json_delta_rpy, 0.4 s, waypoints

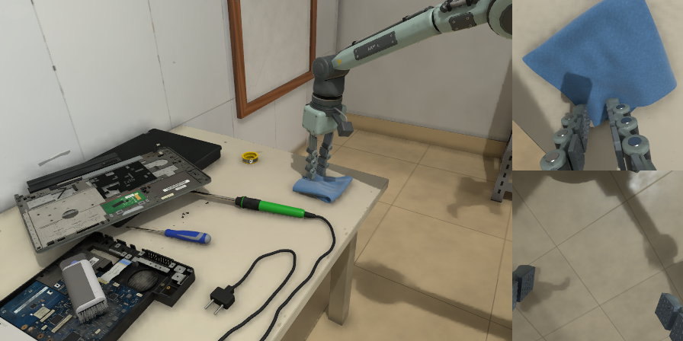R 548 89 189, 0 0 -100, 0 100 0, 116. L 563 663 23, 6 8 -100, -42 91 4, 20. Camera -154 906 465, 85 -12 -50, -17 -98 -5

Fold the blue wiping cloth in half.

{"right": {"position": {"x": 0.2, "y": 0.5, "z": -0.5}, "rotation": {"roll": -0.1, "pitch": 0.1, "yaw": 0.0}}, "left": {"position": {"x": -0.7, "y": -0.2, "z": -4.5}, "grip": 0.04}}
